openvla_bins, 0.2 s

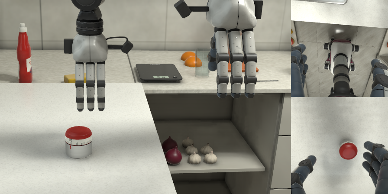R -128 -6 1039, -3 94 35, 11 35 -93, 96, tips 0 -58 145, 23 56 147, 0 56 147, -23 56 147. L 138 -40 788, -4 94 34, -11 -34 93, 126, tips 0 76 145, 23 -74 147, 0 -74 147, -23 -74 147. Camera 493, 3 -94 -34

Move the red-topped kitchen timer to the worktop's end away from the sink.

113 136 116 128 128 128 195 128 128 128 128 128 128 128 128 128 128 128 128 128 128 128 128 128 128 255 128 128 128 128 128 128 128 128 128 128 128 128
